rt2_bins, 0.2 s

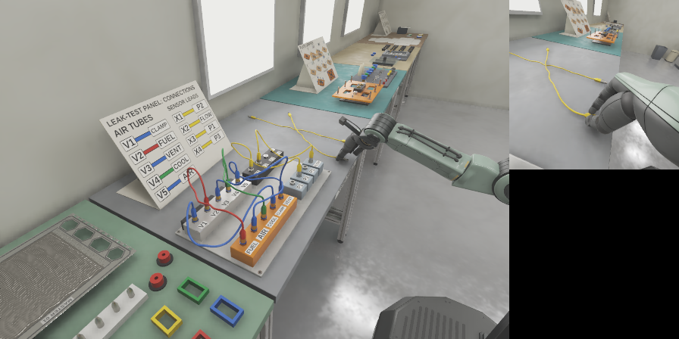R 595 -140 870, 47 -2 -88, 0 -100 2, 0, tips 21 42 149, 22 66 150, 8 53 79, -13 50 70. Base. Camera 373 808 1410, 45 -70 -55, -85 -53 -2

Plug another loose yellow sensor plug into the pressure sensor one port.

0 96 127 127 129 129 129 255 128 128 128 128 128 128 128 128 128 128 128 128 128 128 128
